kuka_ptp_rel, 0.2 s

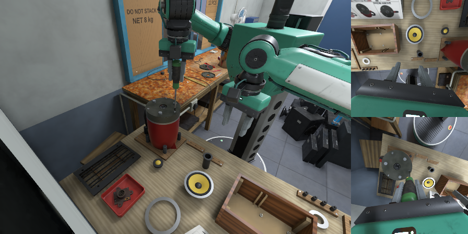R joints 114 9 -96 81 113 -92 20, 580 50 371, 0 0 -100, -78 63 0, 29. L joints 96 58 -80 116 -81 102 -110, 506 284 297, 0 0 -100, 20 -98 0, 50. Torso joints 599. Base. Camera 837 516 602, -39 -69 -61, -88 46 4

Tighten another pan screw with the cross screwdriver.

R: PTP_REL {A1 -1.57, A2 0.06, A3 2.39, A4 -0.34, A5 -1.77, A6 -1.83, A7 -22.37}
R: GRIP(0.0)
L: PTP_REL {A1 0.09, A2 -0.03, A3 0.04, A4 -0.04, A5 0.09, A6 0.09, A7 0.01}
SET_torso({t1 -1.0})
